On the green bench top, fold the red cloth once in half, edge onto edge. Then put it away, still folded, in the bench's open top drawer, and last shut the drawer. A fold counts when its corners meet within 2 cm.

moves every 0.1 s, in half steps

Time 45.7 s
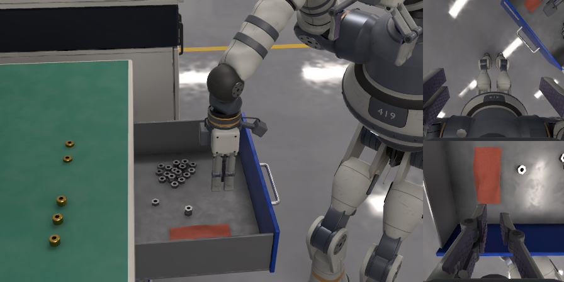C536 R512687471500600500488500599019e549589510 L574612473500600500421500561120e631583452

Re477496514
Re453492531
R500500498e436494542
Re433500544
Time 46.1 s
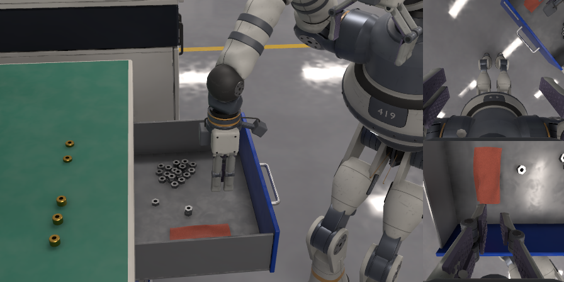C536 R512688471500600500488500599019e542588515 L573612473500600500421500561120e631583452

Re431506543
Re431514543
R500500500e431522543
Re432530541
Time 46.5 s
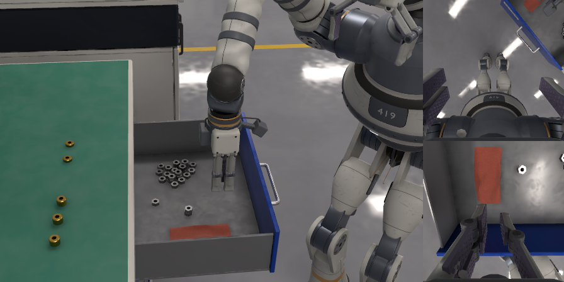C536 R512688471500600500488500599019e528591523 L573612473500600500421500561120e631583452

R500500500e432538541
Re434546538
Re434556536
R510500505502498500481e453544525
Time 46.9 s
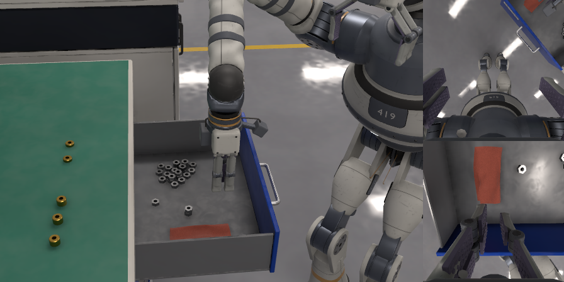C536 R512687471500600500488500599019e515599532 L573612473500600500421500561120e631583452

R531500515506500501500e485514509
R560502526512500501500e513488491
R583498534518498502500e528474481
R596500542522498502500e535474473
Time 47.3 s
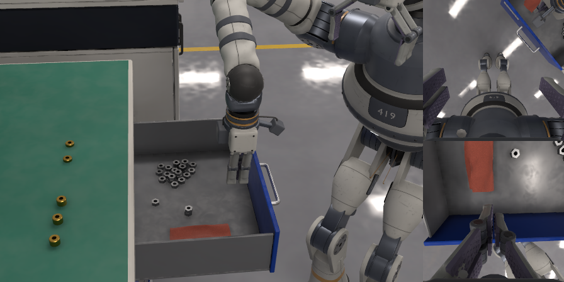C536 R522687476499600507488493599000e515599531 L573612473500600500421500561120e631583452

R600500544522500502500
R602502546524500500500
R602500546524500500500
R592516543522500500500e541496454
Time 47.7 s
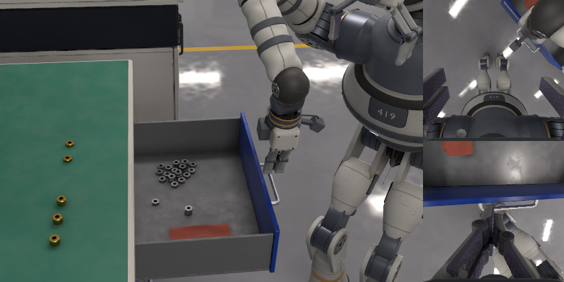C536 R542687484496598522488478597000e524594524 L574612473500600500421500561120e631583452

R581544538520500500500e534514445
R556574528516500500500e522536438
R528596517510500499500e514552437
R511596509506500499500
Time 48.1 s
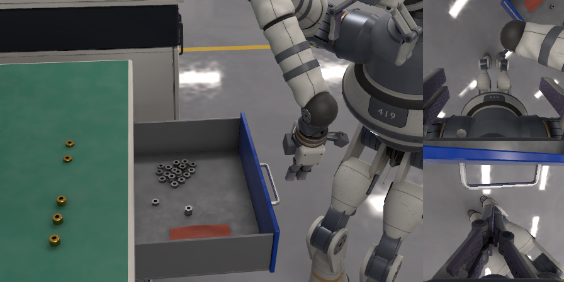C536 R554700490495594532488467594000e530599512 L574612473500600500421500561120e631583452

R503584506
R494556501
R478526498
R466506495
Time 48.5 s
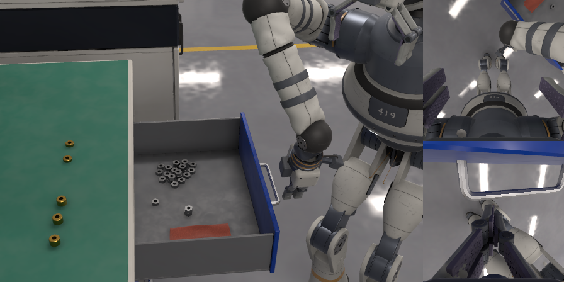C536 R553713491496594534488466593000e530607507 L574612473500600500421500561120e631583452

R462500494
R456500496498500504500
R442500494497498508500
R426500493495496514500
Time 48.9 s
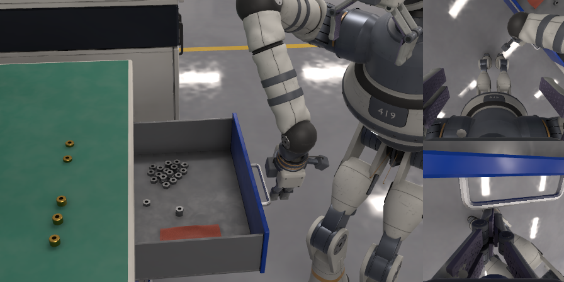C536 R544713490494594533488467594000e527607509 L574612473500600500421500561120e632583452

R410500491492496515500
R402500490490496517500
R400500490490496517500
R400500490490494519500
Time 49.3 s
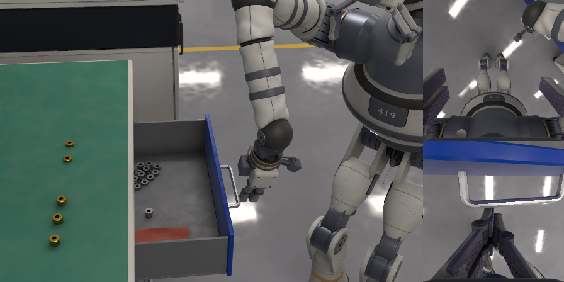C536 R526713488483595527489471595000e525605512 L574612473500600500421500561120e632583452

R402500490490494517500e486496517
R402500490490496517500e482502516
R400500490490496517500e482504516
R402500490490496517500e485506513
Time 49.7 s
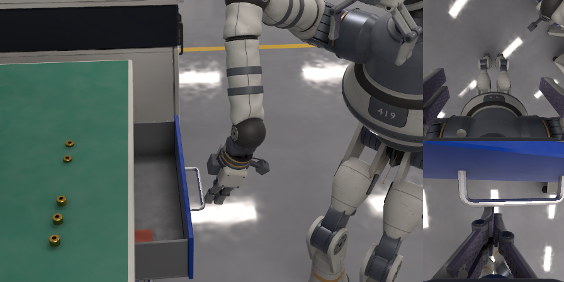C536 R506713486471594520489476596000e521606515 L573612473500600500421500561120e631583452

R402500490490494519500e487506511
R410498491490494517500
R420498492490496515500
R436498494493498511500
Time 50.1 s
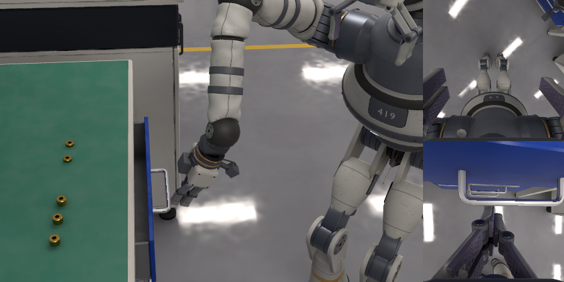C536 R488714484461591513488481597000e518608517 L573612473500600500421500561120e631583452

R450498495495498510500
R470498497497498508500
R486498499
hold
